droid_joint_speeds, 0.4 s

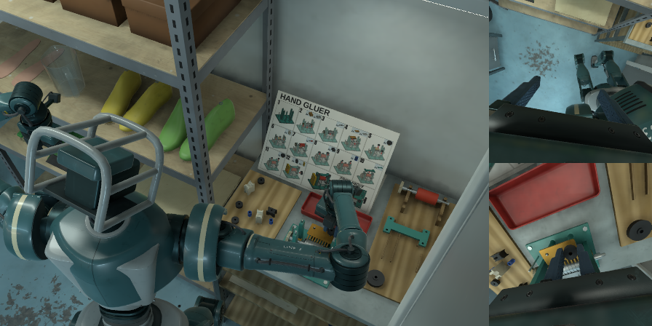R joints 61 101 -82 106 -90 69 -146, 297 -528 102, 0 0 -100, -47 -88 0, 25. L joints 130 60 -75 128 -40 113 -118, 229 221 432, 0 0 -100, -34 -94 0, 110. Torso joints 381. Base. Camera -501 -402 1421, 61 10 -79, 14 -99 -2

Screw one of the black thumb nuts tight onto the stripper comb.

[-0.01, -0.01, -0.01, 0.01, -0.03, -0.02, 0.02, 0.81, 0.00, 0.00, 0.00, 0.00, 0.00, 0.00, 0.00, 0.00, 0.000, 0.000, 0.000, 0.000]
